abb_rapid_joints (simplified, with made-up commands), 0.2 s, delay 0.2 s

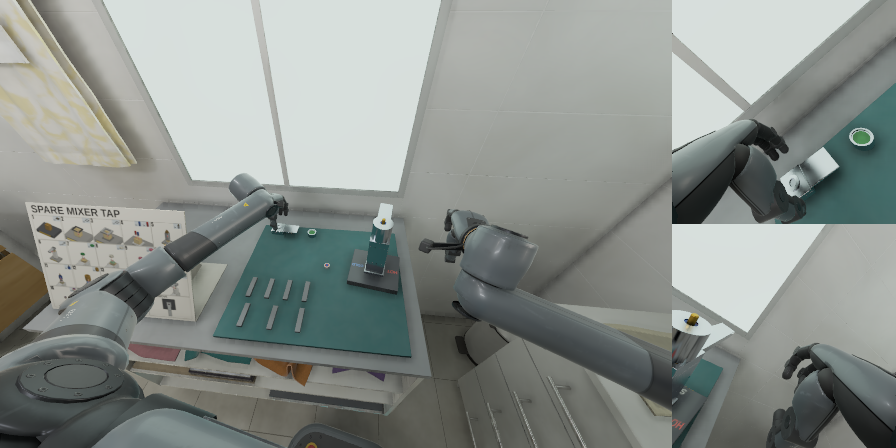R joints 40 65 -53 136 13 -83 83, 550 -146 218, 34 -3 -94, 93 -10 34, 26, tips 17 17 108, 27 75 109, 6 43 75, -13 40 67. L joints 28 54 -28 88 42 -59 32, 666 375 71, 0 0 -100, -100 -8 0, 64, tips 17 -7 123, 27 -86 124, 6 -87 125, -13 -40 67. Torso joints 646. Base. Head 15 43. Camera 131 21 607, 71 19 -68, 26 -97 0
T_ROB_R: MoveAbsJ [40.3,65.0,-53.2,136.3,13.2,-83.4,83.1], v10, fine, tool0;
T_ROB_R: g_MoveTo 25.5;
T_ROB_R: Set_thumb [17.1,17.3,107.7];
T_ROB_R: Set_index [26.6,75.2,108.8];
T_ROB_R: Set_middle [5.6,43.5,74.9];
T_ROB_R: Set_ring [-13.1,40.0,66.7];
T_ROB_L: MoveAbsJ [27.9,54.4,-28.0,88.5,42.0,-59.5,32.0], v10, fine, tool0;
T_ROB_L: g_MoveTo 63.7;
T_ROB_L: Set_thumb [17.1,-6.6,123.3];
T_ROB_L: Set_index [27.2,-86.5,124.5];
T_ROB_L: Set_middle [5.6,-87.0,124.7];
T_ROB_L: Set_ring [-13.1,-39.8,66.9];
Set_torso [646.1];
Set_base [0.0,0.0,0.0];
Set_head [14.8,42.6];

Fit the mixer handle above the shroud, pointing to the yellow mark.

T_ROB_R: g_MoveTo 25.4;
T_ROB_R: Set_thumb [17.0,17.5,107.7];
T_ROB_R: Set_index [26.6,75.8,109.4];
T_ROB_R: Set_middle [5.6,44.0,74.3];
T_ROB_R: Set_ring [-13.1,40.0,66.8];
T_ROB_L: MoveAbsJ [27.2,53.3,-28.6,87.5,40.0,-57.8,32.9], v50, fine, tool0;
T_ROB_L: g_MoveTo 61.7;
T_ROB_L: Set_thumb [17.1,-7.6,123.4];
T_ROB_L: Set_index [27.2,-85.5,124.5];
T_ROB_L: Set_middle [5.6,-86.0,124.7];
T_ROB_L: Set_ring [-13.1,-39.8,67.0];
